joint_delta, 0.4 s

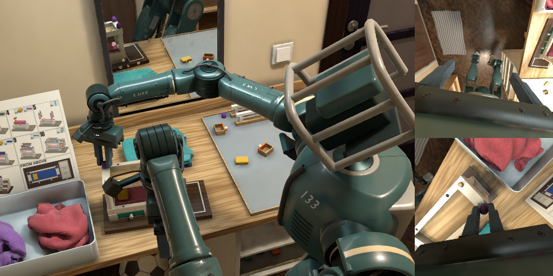R joints 93 43 -96 56 -80 83 -55, 597 -355 193, 5 12 -99, 92 -39 0, 18. L joints 111 26 -72 93 -68 115 -106, 406 95 435, 0 0 -100, 0 -100 0, 110. Torso joints 408. Base. Camera 349 737 1205, -3 -76 -65, -100 6 -1

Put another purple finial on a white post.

R500500500500500500500515 B500500500
